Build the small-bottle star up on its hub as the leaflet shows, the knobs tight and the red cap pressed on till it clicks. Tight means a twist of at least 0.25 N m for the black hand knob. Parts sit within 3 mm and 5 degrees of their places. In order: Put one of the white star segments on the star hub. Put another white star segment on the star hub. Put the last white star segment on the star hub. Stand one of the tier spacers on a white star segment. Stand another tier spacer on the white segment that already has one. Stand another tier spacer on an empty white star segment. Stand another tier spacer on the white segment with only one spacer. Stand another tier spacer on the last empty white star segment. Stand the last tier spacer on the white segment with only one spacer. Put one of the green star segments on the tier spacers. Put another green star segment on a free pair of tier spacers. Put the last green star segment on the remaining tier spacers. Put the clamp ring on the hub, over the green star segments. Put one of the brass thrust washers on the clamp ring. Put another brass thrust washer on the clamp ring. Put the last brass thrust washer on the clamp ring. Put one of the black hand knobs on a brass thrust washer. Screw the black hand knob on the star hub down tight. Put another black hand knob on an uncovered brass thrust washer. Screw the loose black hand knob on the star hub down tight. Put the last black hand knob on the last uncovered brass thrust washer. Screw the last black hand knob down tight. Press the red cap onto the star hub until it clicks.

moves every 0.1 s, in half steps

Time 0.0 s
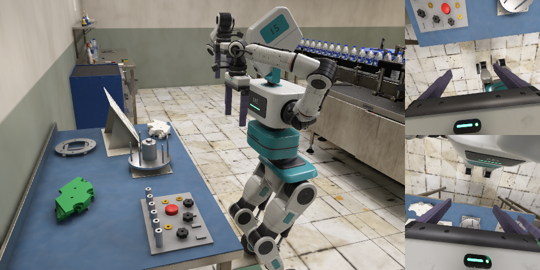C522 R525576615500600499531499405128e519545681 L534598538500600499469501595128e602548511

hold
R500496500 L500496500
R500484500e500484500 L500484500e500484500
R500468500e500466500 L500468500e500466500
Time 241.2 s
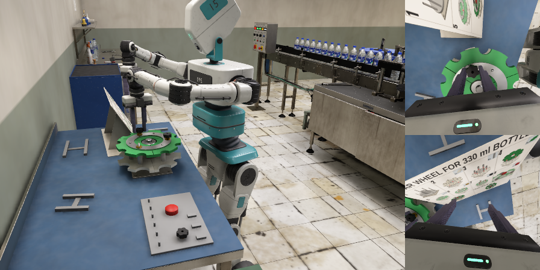C522 R404612668500600500515500599098e432572732 L428634595500600500586500551038e481573543

L500500498500618500500
L500500498500616500500
L500500498500616500500e500500500
L500500498500616500500
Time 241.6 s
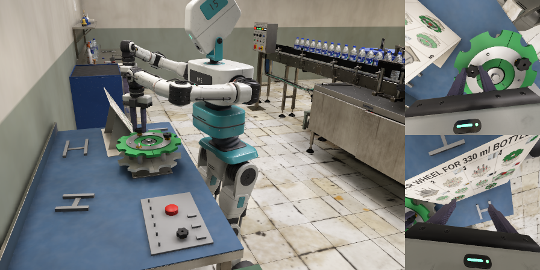C522 R404612668500600500515500599098e432572732 L428634595500600500590500456038e481573543

L500500498500616500500
L500500498500616500500
L500500500500616500500e500502500
L500500500500616500500
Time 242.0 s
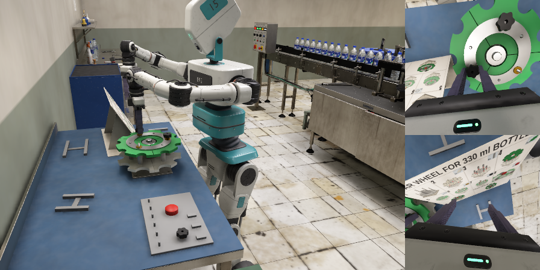C522 R404612668500600500515500599098e432571732 L428634595500600500535500406038e481574543

L500500500500616500500
L500500500500608500514e502498498
L500500500500568500511
L500500500500524500500
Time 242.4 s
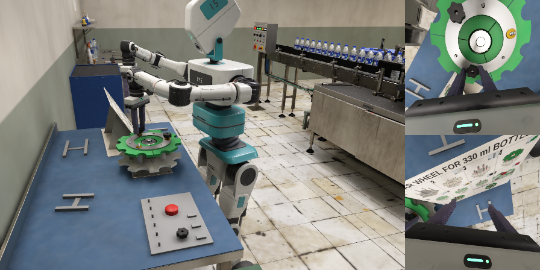C522 R404612668500600500515500599098e432571732 L428634595500600500454500411050e481574543

hold
L500500500500492500500
L500500500500452500500
L500500500500408500500
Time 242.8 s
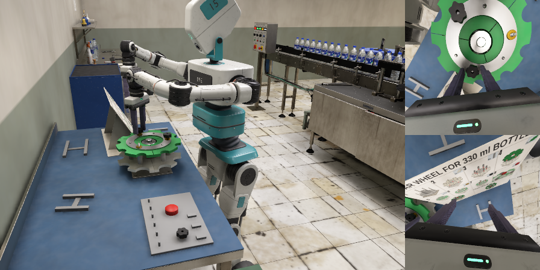C522 R404612668500600500515500599098e432571732 L428634595500600500466500406049e481574543

L500500500500388500500e500496500
L500500500500384500500
L500500500500384500500
L500500500500384500500e500496500
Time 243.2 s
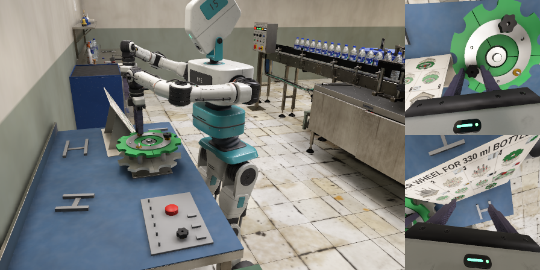C522 R404612668500600500515500599098e432572732 L428634595500600500549500413049e481574543

L500500500500384500500
L500500500500384500500
L500500500500384500500e500496500
L500500500500384500500
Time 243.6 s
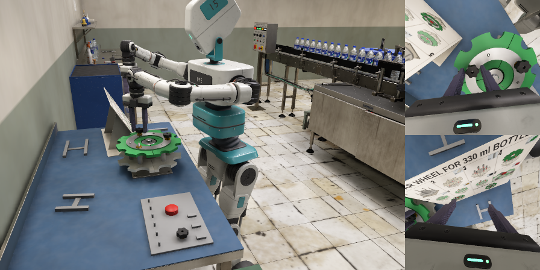C522 R404611668500600500515500599098e432572732 L428634595500600500598500482049e481573543

L500500500500384498500
L500502500500384498500e500494502
L500500500500384500500
L500500500500384500500
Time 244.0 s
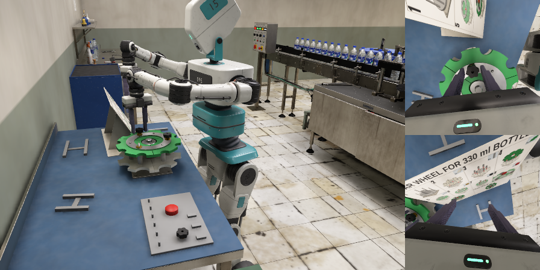C522 R404612668500600500515500599098e432572732 L428634595500600500584500555049e481572543

L500500500500384500500e502494498
L500500500500384500500
L500498500500386500500
L500500500500386500500e500492502
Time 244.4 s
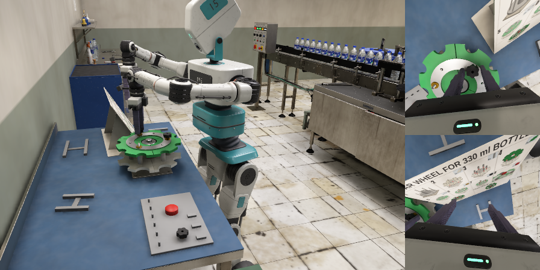C522 R404612668500600500515500599098e432571732 L428634595499600500501500600049e481572543

L500500500500384500500
L500500500500384500500
L500500500502384500500
L500500500502384500500e502492498
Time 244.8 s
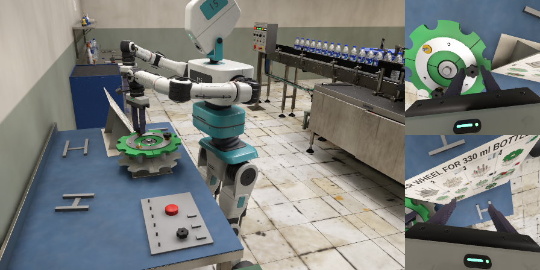C522 R404612668500600500515500599098e432571732 L428634595500600499432500573049e481571543

L500500500500384500500
L500500500500392500460
L500500500500432500460
L500500500500476500460
